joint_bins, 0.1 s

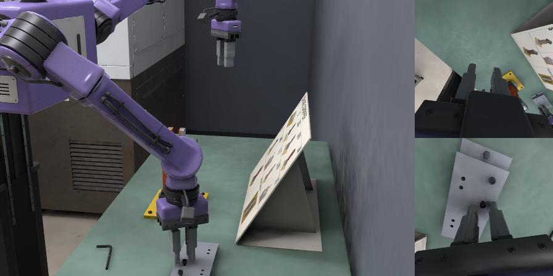R joints 103 36 36 86 95 54 76, 530 -271 38, 0 0 -100, -80 -60 0, 22. L joints 147 65 40 109 78 106 -134, 459 338 331, 0 0 -100, 72 -69 0, 28. Torso joints 823. Base. Camera 838 -1147 593, -27 91 -31, 96 28 0

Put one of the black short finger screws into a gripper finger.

128 128 128 128 128 128 128 59 128 128 128 128 128 128 128 76 128 128 128 128
